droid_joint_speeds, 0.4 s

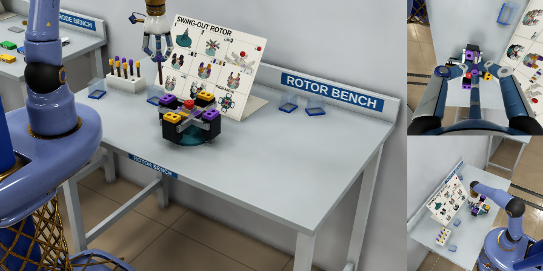R joints -25 11 -47 112 10 60 -5, 427 -111 252, 1 0 -100, 93 -36 1, 11, tips 0 -14 146, 11 6 146, -13 7 146. Torso joints 594. Base. Camera -783 -1144 943, 69 49 -53, 57 -82 -1

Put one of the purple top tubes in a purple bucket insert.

[0.19, 0.05, -0.03, 0.10, 0.07, -0.12, -0.24, 1.00, 0.000, 0.000, 0.000, 0.000, 0.000, 0.000, 0.000, 0.000, 0.000, 0.000, 0.000, 0.000, 0.000]
